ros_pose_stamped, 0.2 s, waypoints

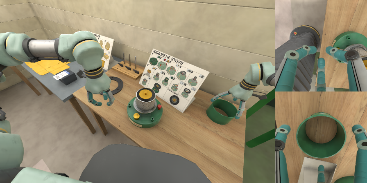R 598 -430 116, 0 0 -100, -69 72 0, 142, tips 0 -82 147, 71 41 147, -71 41 147. L 378 220 259, 0 0 -100, 98 22 0, 26, tips 0 21 146, 18 -10 147, -18 -10 147. Base. Camera 106 15 640, 68 14 -72, 20 -98 0
right_pose: {position: {x: 0.5978, y: -0.4298, z: 0.1161}, orientation: {x: -0.373, y: 0.928, z: 0.000, w: 0.001}}
right_gripper: {position: 0.1421}
right_thumb: {thumb_x: 0.0000, thumb_y: -0.0819, thumb_z: 0.1468}
right_index: {index_x: 0.0712, index_y: 0.0414, index_z: 0.1469}
right_middle: {middle_x: -0.0711, middle_y: 0.0413, middle_z: 0.1468}
left_pose: {position: {x: 0.3781, y: 0.2200, z: 0.2591}, orientation: {x: -0.626, y: -0.780, z: 0.002, w: 0.002}}
left_gripper: {position: 0.0257}
left_thumb: {thumb_x: 0.0000, thumb_y: 0.0207, thumb_z: 0.1465}
left_index: {index_x: 0.0181, index_y: -0.0102, index_z: 0.1470}
left_middle: {middle_x: -0.0185, middle_y: -0.0101, middle_z: 0.1467}
base: {forward: 0.0000, left: 0.0000, turn_left: 0.000}

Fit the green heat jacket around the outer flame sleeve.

right_pose: {position: {x: 0.5981, y: -0.4296, z: 0.1035}, orientation: {x: -0.373, y: 0.928, z: -0.001, w: 0.001}}
right_thumb: {thumb_x: 0.0000, thumb_y: -0.0818, thumb_z: 0.1468}
right_index: {index_x: 0.0711, index_y: 0.0414, index_z: 0.1470}
right_middle: {middle_x: -0.0709, middle_y: 0.0414, middle_z: 0.1469}
left_pose: {position: {x: 0.3781, y: 0.2199, z: 0.2592}, orientation: {x: -0.626, y: -0.780, z: 0.002, w: 0.002}}
left_gripper: {position: 0.0258}
left_index: {index_x: 0.0181, index_y: -0.0100, index_z: 0.1470}
left_middle: {middle_x: -0.0184, middle_y: -0.0100, middle_z: 0.1468}
base: {forward: 0.0001, left: -0.0001, turn_left: 0.000}
